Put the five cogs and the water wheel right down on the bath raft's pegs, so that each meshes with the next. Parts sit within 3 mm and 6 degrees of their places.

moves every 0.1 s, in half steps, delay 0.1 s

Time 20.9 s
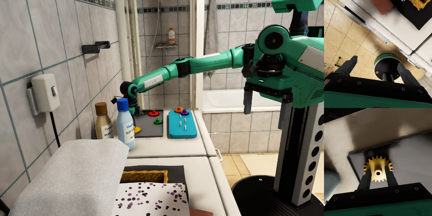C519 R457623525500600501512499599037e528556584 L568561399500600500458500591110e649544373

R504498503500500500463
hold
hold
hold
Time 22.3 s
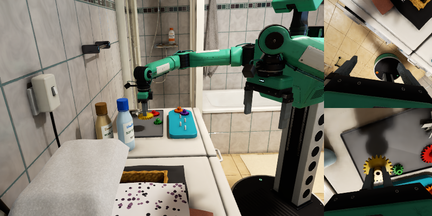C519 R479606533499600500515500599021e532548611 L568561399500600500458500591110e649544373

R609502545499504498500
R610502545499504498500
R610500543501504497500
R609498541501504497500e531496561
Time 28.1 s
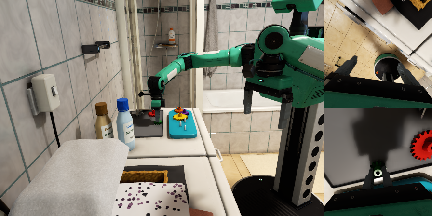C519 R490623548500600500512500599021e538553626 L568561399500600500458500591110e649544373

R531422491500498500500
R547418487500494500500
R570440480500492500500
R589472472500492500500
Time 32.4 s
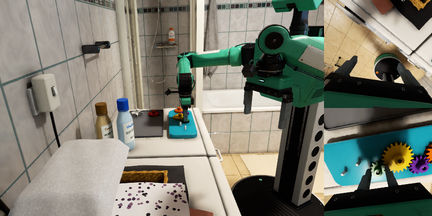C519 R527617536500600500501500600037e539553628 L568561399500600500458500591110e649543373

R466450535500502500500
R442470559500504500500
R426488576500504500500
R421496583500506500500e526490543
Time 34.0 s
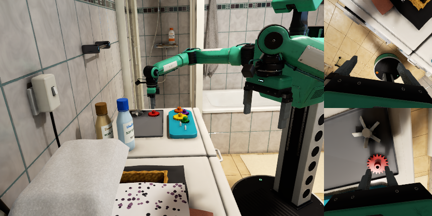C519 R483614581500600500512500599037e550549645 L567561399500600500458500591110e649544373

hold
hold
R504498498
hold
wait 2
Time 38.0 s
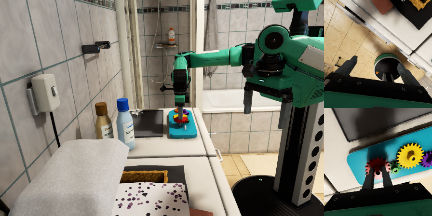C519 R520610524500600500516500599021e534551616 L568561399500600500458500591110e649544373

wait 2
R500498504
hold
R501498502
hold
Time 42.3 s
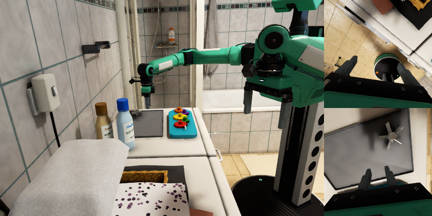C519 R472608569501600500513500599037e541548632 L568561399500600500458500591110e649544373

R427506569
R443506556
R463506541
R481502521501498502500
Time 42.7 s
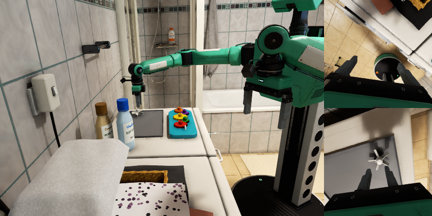C519 R460610581501600500513500599037e540548630 L567561399500600500458500591110e649544373

hold
R502498499
hold
hold
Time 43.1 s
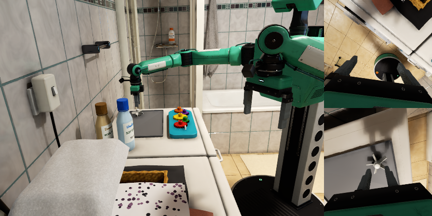C519 R459610582500600500512500599037e539549629 L568561399500600500458500591110e649544373

hold
R504496498
hold
hold
R502498499
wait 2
R502520499
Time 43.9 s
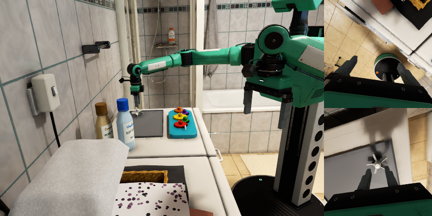C519 R459610581500600500512500599037e539549629 L567561399500600500458500591110e649544373

R502540499
R502544499
R501528497
R502514499
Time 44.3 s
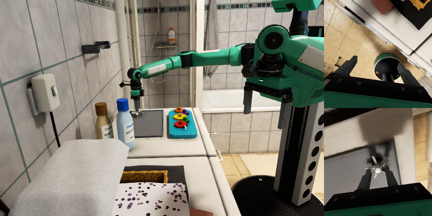C519 R459618581500600500512500599037e539552628 L567561399500600500458500591110e649544373

hold
hold
R503496501500500500463
hold
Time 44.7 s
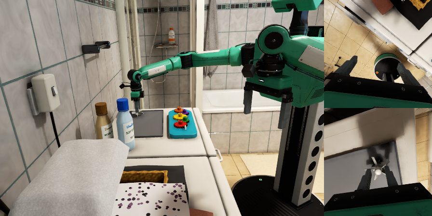C519 R459619581500600500512500599035e539552628 L568561399500600500458500591110e649544373

hold
R502498499
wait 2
R510470493498502501500
R518440482
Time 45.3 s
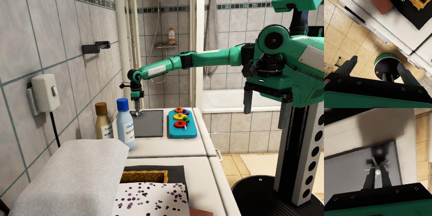C519 R459618581500600501512499599017e539551628 L567561399500600500458500591110e649544373

R530416467500506500500
R544414450500510500500
R560440433500514500500e497476499
R574474421499514498500
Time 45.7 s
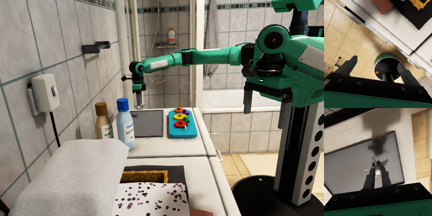C519 R466602573499600500517500598017e540546631 L568561399500600500458500591110e649544373

R581494416501516497500
R583496417499518498500
R584500419500518500500
R584502423500518500500
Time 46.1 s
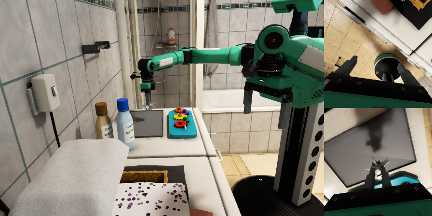C519 R482601555500600500529500596017e539546629 L567561399500600500458500591110e649544373

R585502420499518498500
R585500416499518498500e483500462
R584500414499518498500e479500455 Le496502502
R584500414498516501500e478502448
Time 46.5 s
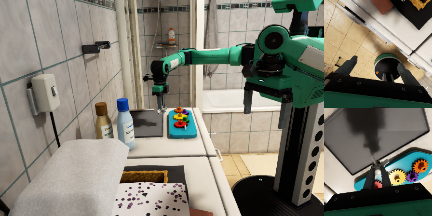C519 R499601538500600501541500591017e536546622 L567561399500600500458500591110e649543373

R584504414500516500500e477510442
R580496414500514500500e477504433
R575502423499512498500e480506434
R566504435497510499500
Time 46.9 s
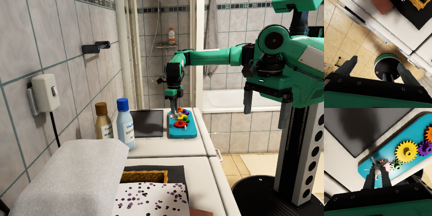C519 R516602520500600501551500586017e531547610 L567561399500600500458500591110e649544373

R547512456
R526516476500504500500
R512512494500502500500
R504504500
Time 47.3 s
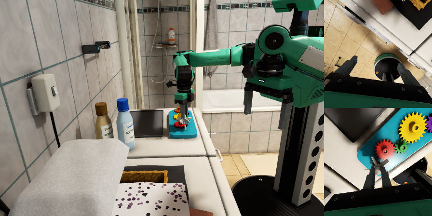C519 R524605511500600500555500583017e530549604 L568561399500600500458500591110e649544373

hold
hold
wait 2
R502498504
hold
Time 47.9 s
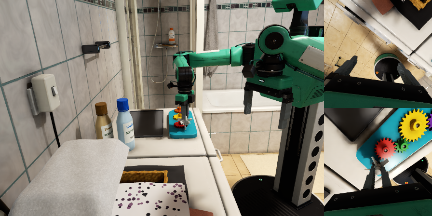C519 R524605511500600500555500584017e530549605 L568561399500600500458500591110e649544373

R502498504
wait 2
R501498502
R501500502
R504502503
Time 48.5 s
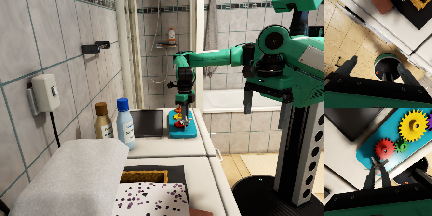C519 R524605512500600500555500584017e530549605 L568561399500600500458500591110e649544373

R505508502
R505514502
R503518501
R501518502
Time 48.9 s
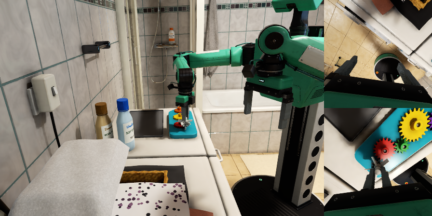C519 R525608512500600500555500584017e530550605 L568561399500600500458500591110e649544373

R501518502
R501518502
R501516502
R501514502
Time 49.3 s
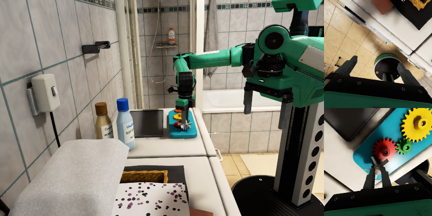C519 R525612512500600500555500584017e530552605 L568561399500600500458500591110e649544373

R503508501
hold
hold
R501502502500500500520
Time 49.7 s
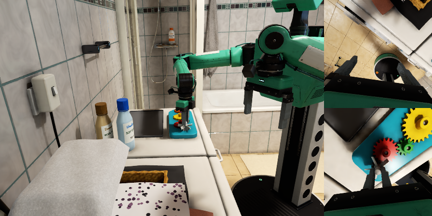C519 R525613512500600500555500584017e530552605 L568561399500600500458500591110e649544373

hold
hold
hold
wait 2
R503478501
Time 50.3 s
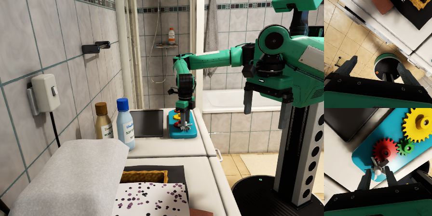C519 R525613512500600500555500584037e530553605 L568561399500600500458500591110e649544373

R504456503
R502432508
R502422517
R501418529
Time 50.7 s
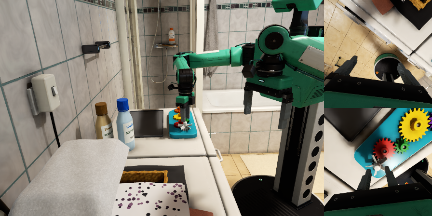C519 R525603513500600500555500584037e530547607 L568561399500600500458500591110e649544373

R502428539
R502444539
R501462533
R503482519
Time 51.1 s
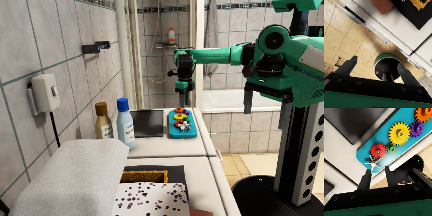C519 R525590520500600500555500584037e532542613 L568561399500600500458500591110e649544373

hold
hold
R500498500
hold
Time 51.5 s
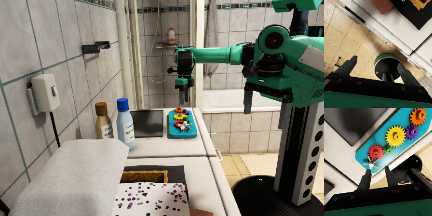C519 R525589521500600500555500584037e532542614 L568561399500600500458500591110e649544373

hold
hold
hold
hold
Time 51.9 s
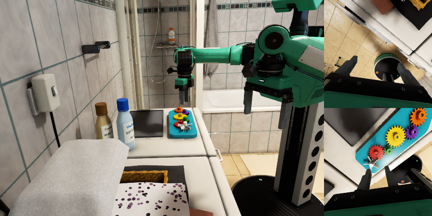C519 R525589521500600500555500584037e532542614 L568561399500600500458500591110e649544373

hold
hold
hold
hold
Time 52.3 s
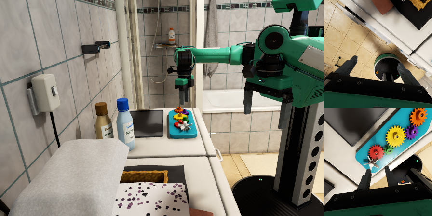C519 R525589521500600500555500584037e532542614 L568561399500600500458500591110e649544373

done
